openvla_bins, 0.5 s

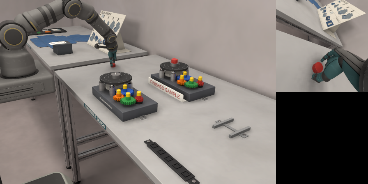R -152 -173 1502, -1 92 39, 15 -39 91, 30, tips 13 10 105, 13 69 105, 5 37 62. Base. Camera 457, 0 -92 -40

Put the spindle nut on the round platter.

127 129 129 128 128 128 86 128 132 128 128 126 128 128 128 127 128 128 128
